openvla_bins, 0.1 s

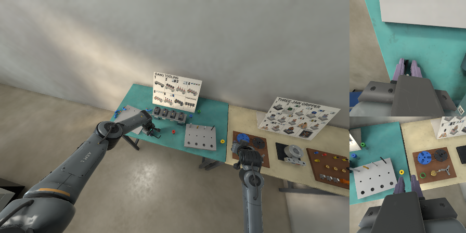R 380 164 705, 26 -8 96, 95 20 -24, 20. L -202 143 987, 0 51 86, 51 -74 44, 21. Base. Head 15 60. Camera 1795, 0 -51 -86

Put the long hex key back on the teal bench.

128 128 128 128 128 128 55 128 125 123 128 128 128 56 128 128 128 128 128
